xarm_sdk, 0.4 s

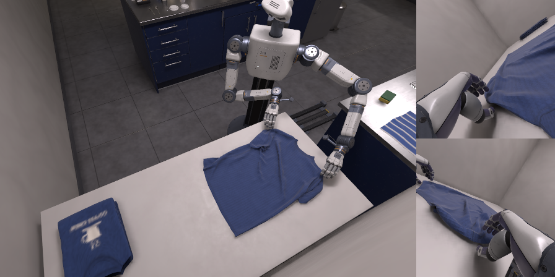R 372 118 36, 56 9 -82, 83 -15 54, 39, tips 15 20 125, 21 74 125, 4 74 125, -12 75 122, -27 77 109. L 640 436 36, 55 -22 -80, -75 29 -60, 40, tips 15 -20 124, 21 -74 125, 4 -75 125, -13 -75 122, -28 -77 109. Base. Camera 1389 -23 1183, -56 -17 -81, -28 96 0
right.set_servo_cartesian([371.5, 117.6, 35.8, 146.6, -9.1, 85.9])
right.set_gripper_position(349)
right.move_thumb(14.6, 19.8, 124.6)
right.move_index(21.1, 74.2, 125.3)
right.move_middle(3.8, 74.2, 125.5)
right.move_ring(-12.4, 74.9, 121.8)
right.move_little(-27.3, 76.8, 109.1)
left.set_servo_cartesian([639.9, 435.8, 35.7, -143.5, 0.0, -111.3])
left.set_gripper_position(351)
left.move_thumb(14.7, -19.7, 124.2)
left.move_index(21.0, -74.2, 125.4)
left.move_middle(3.5, -74.6, 125.0)
left.move_ring(-12.5, -74.8, 121.7)
left.move_little(-27.9, -76.8, 109.3)
base.move(0.0, 0.0, 0.0)

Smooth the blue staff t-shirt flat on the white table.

right.set_servo_cartesian([344.0, 106.4, 40.4, 146.8, -8.0, 90.8])
right.set_gripper_position(368)
right.move_thumb(14.6, 18.4, 124.6)
right.move_index(21.0, 74.4, 125.3)
right.move_middle(3.8, 75.4, 125.5)
right.move_ring(-12.4, 75.1, 121.8)
right.move_little(-27.2, 77.1, 109.1)
left.set_servo_cartesian([624.9, 462.1, 39.1, -143.5, -0.1, -111.4])
left.set_gripper_position(366)
left.move_thumb(14.8, -18.9, 124.3)
left.move_index(20.9, -74.4, 125.3)
left.move_middle(3.6, -74.2, 125.0)
left.move_ring(-12.5, -75.0, 121.7)
left.move_little(-27.9, -77.6, 109.3)
